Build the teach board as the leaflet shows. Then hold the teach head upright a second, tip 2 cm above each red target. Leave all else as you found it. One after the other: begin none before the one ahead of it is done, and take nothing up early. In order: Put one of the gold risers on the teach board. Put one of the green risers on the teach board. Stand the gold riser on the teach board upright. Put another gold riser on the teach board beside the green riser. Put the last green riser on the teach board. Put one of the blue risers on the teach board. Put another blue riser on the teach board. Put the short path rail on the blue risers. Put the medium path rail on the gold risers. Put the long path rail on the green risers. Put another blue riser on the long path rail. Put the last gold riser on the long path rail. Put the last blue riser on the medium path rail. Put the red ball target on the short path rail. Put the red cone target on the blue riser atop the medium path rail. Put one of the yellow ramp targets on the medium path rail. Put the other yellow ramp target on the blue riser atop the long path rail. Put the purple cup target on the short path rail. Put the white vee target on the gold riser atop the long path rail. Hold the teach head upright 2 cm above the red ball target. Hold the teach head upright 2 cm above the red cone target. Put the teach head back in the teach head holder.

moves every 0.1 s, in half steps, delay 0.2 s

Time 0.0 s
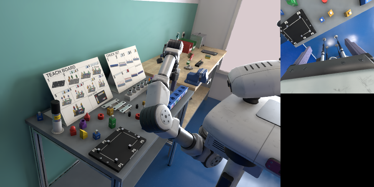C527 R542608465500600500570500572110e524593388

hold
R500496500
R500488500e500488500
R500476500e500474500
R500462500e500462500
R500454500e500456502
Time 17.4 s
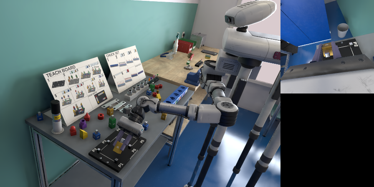C527 R494650408457556429415500552028e605604427

R500500500
hold
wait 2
R502502502
R503506505500498500500
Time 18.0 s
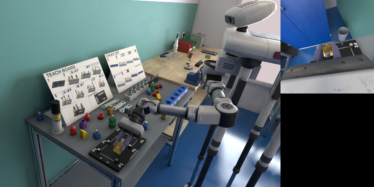C527 R494651408456552427415500552028e605605427

R503510503
R500514502
R500516500
R500518500
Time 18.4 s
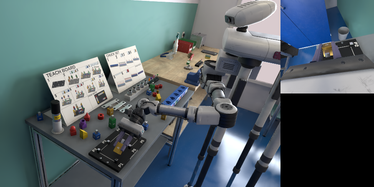C527 R494652408456552427414500551028e605606427

R500520500
R500522500
R500520500
R500514500
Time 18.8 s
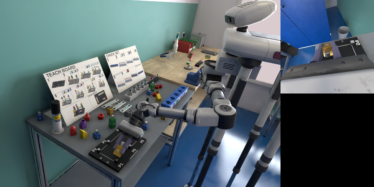C527 R494656408456552427414500551028e604607427

R500506500
hold
hold
R500500500500500500518
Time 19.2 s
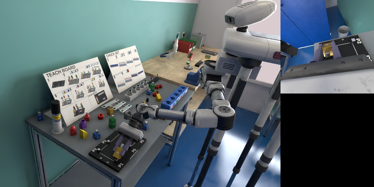C527 R494659408456552427414500551028e604609427

hold
hold
hold
hold
hold
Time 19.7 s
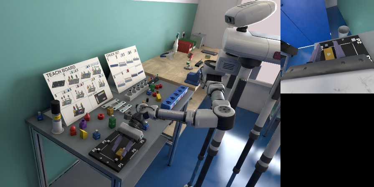C527 R494659408456552427414500551046e604609427

R500494502500500498500
R498468508503502497500
R493442521508504493500
R484444556518508483500e477460501
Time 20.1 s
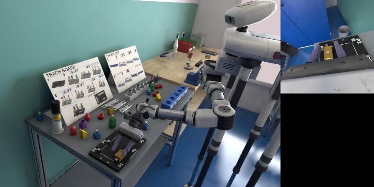C527 R494658409457553427414501551046e604609427

R475462591530512474500
R468482612538516467500
R469490616540516466500
R471494617540516466500e428486522
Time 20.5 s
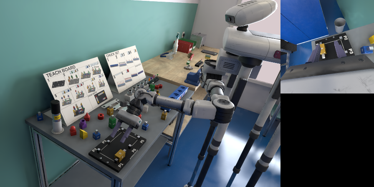C527 R490648421460568439418504557046e600601428

R471492617540516466500e423496527
R471492617540516466500e420498532
R473488617540516466500e416502537
R474488615540516468500
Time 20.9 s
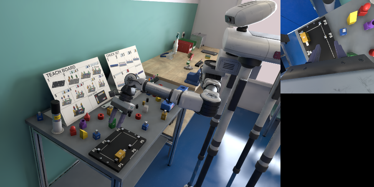C527 R484647445474590465426505567046e585598432

R476492612538516467500
R480506592530512474500
R486518567523510480500
R493516533512504490500
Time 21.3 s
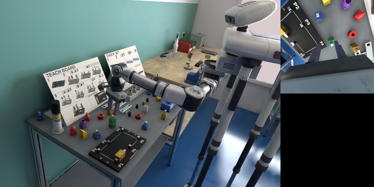C527 R479645465491599489434502575046e568598440

R498508512505502497500
hold
hold
hold
R500508490500488500500
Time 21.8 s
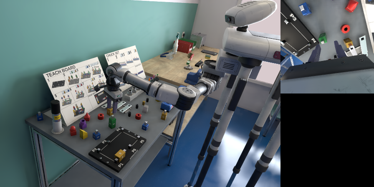C527 R477647474500600500438500578046e561600445

R500520482500478500500
R500544480500478500500
R501560486500484500500
R502564492
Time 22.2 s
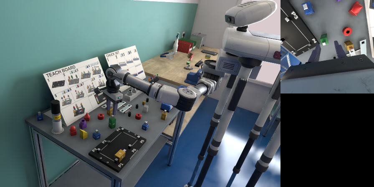C527 R477650471500600500430500572046e562601444

R500552498500496500500
R500540500
R500528500
R500514500
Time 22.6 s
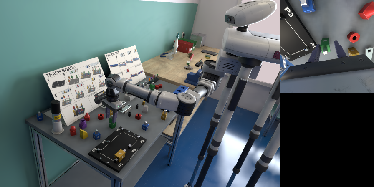C527 R478662470500600500426500568046e563607443

hold
R500500500
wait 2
R500500500500500500460
R500500500500500500460
R500500500500500500460
hold
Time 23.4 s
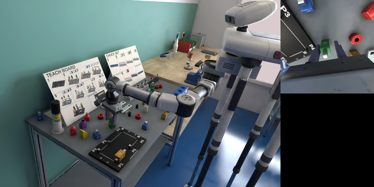C527 R478664470500600500426500568046e563609443

R500500502500500500468
hold
R500482500
R500450500
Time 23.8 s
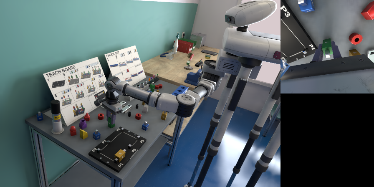C527 R478664470500600500426500568028e563609443

R500414498
R501388496
R502390472500496500500
R503414437500490500500
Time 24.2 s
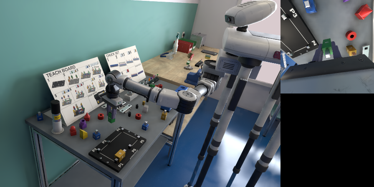C527 R478653470500600500426500568028e563604443

R504454403500484500500e519484488
R504494384500482500500
R505526378500482500500
R505542382500482500500
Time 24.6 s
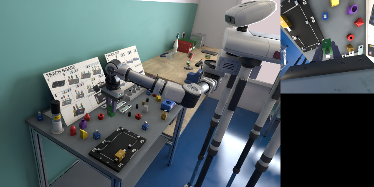C527 R478638456500600500421500562028e565595442

R504550403500486500500
R503554437498490502500
R502546472
R500524492
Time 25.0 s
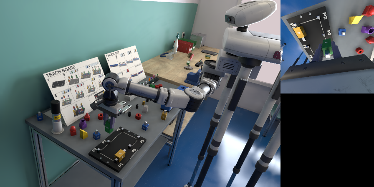C527 R479647434500600501415500553028e568599440

R500506498500500500500
R500500500
hold
hold
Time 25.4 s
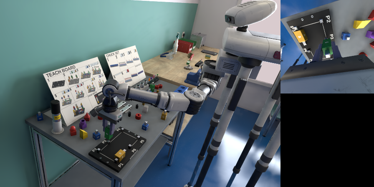C527 R480651432500600499414500552028e569601440

R497496495512500492500
R494494491525500487500
R490494490530500484500
R490496490528500483500
R491496492524500485500
